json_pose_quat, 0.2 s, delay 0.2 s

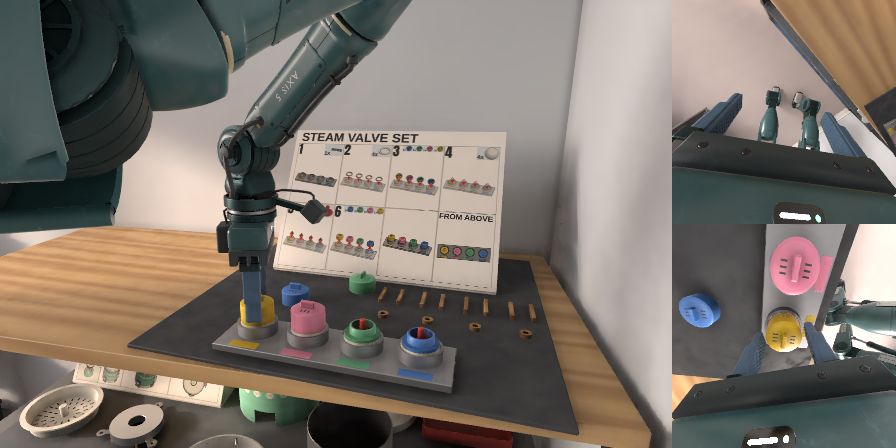R 317 -357 880, 0 1 -100, -97 23 0, 55. L 398 124 1057, 0 0 -100, 0 -100 0, 110. Base. Camera -245 -308 1141, 93 -27 -26, -28 -96 -1
{"right": {"position": [0.317, -0.357, 0.880], "rotation": [0.003, -0.622, 0.783, 0.004], "gripper": 0.055}, "left": {"position": [0.398, 0.124, 1.057], "rotation": [0.000, 1.000, 0.000, 0.000], "gripper": 0.110}, "base": [0.000, 0.000, 0.000]}

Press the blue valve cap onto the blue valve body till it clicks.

{"right": {"position": [0.324, -0.361, 0.904]}}
